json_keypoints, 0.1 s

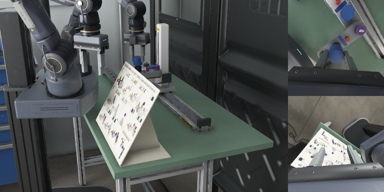R 209 -402 332, 0 0 -100, -84 54 0, 60. L 365 37 255, 1 3 -100, 89 -46 0, 40. Base. Camera 346 -1575 664, 3 94 -34, 100 -3 -2
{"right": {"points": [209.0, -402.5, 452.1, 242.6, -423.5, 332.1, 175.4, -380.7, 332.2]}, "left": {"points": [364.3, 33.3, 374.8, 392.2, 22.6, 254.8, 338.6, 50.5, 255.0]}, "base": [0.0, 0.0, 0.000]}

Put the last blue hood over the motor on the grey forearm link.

{"right": {"points": [209.1, -402.2, 452.2, 242.6, -423.4, 332.1, 175.4, -380.6, 332.3]}, "left": {"points": [364.7, 33.9, 374.4, 387.9, 25.6, 254.4, 344.0, 48.5, 254.5]}}
